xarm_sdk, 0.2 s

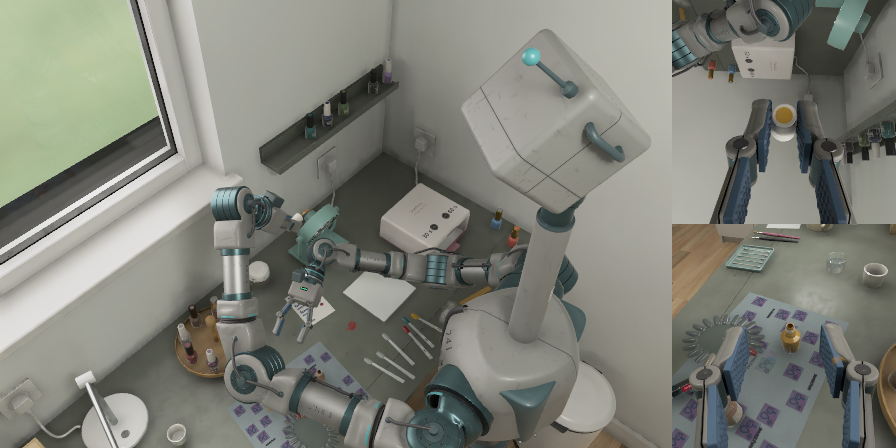R 478 110 164, -25 91 -32, 97 26 -2, 50. L 546 0 419, -5 -64 -77, 100 -8 0, 17. Base. Camera -66 640 1402, 40 -53 -75, -80 -60 0
right.set_servo_cartesian([477.9, 109.8, 163.7, -175.8, -71.3, 101.1])
right.set_gripper_position(447)
left.set_servo_cartesian([546.0, 0.4, 418.9, -179.7, 39.7, 85.7])
left.set_gripper_position(151)
base.move(0.0, 0.0, 0.0)

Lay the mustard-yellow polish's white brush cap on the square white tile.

right.set_servo_cartesian([483.2, 56.8, 178.9, -173.2, -67.8, 92.5])
left.set_servo_cartesian([538.3, -13.9, 399.0, -179.7, 39.7, 85.7])
left.set_gripper_position(1)
